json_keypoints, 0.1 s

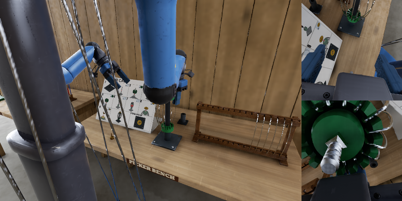R 431 -181 962, 1 0 -100, 44 90 1, 6. L 353 83 1057, 6 -67 -74, -100 -9 0, 94. Base. Camera -331 -381 1309, 84 38 -40, 40 -92 -3
{"right": {"points": [429.8, -181.5, 1082.0, 425.2, -192.7, 961.9, 436.4, -169.7, 962.1]}, "left": {"points": [346.2, 163.2, 1145.6, 296.6, 77.9, 1056.6, 410.1, 88.2, 1056.5]}, "base": [0.0, 0.0, 0.000]}

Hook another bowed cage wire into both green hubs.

{"right": {"points": [429.9, -181.5, 1079.8, 426.5, -190.2, 959.7, 435.3, -172.2, 959.8]}}
